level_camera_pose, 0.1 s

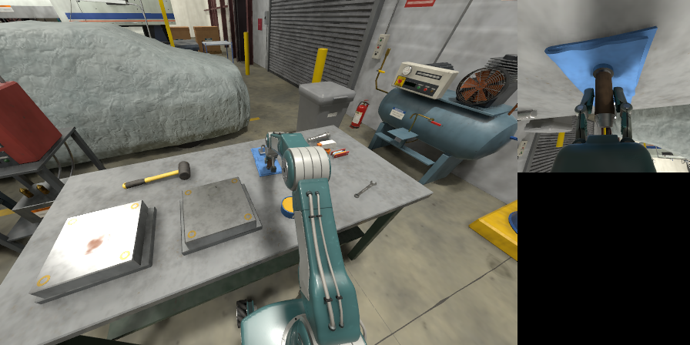R 60 575 724, -5 91 42, -99 0 -11, 28. Base. Head -8 42. Camera 630, 0 67 74, 100 0 0
R515644431495591542401500489028 B500500500 E500500

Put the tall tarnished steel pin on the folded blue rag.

R515644431495591542401500489038
